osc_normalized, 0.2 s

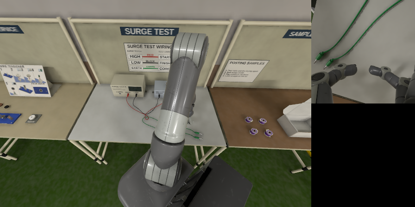R 209 -439 79, -3 -15 -99, 95 -30 2, 26, tips 0 -26 158, 30 125 157, 0 24 160, -30 122 160. Base. Head -45 50. Camera -6 102 895, 46 -45 -77, -71 -71 0

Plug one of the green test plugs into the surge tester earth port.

[-0.324, 0.087, -0.035, 0.008, -0.007, -0.410, 0.65, 0.000, 0.000, 0.000, 0.000, 0.000, 0.000, 0.000, 0.000, 0.000, 0.000, 0.000, 0.000, 0.000, 0.000, 0.000, 0.000, 0.000]
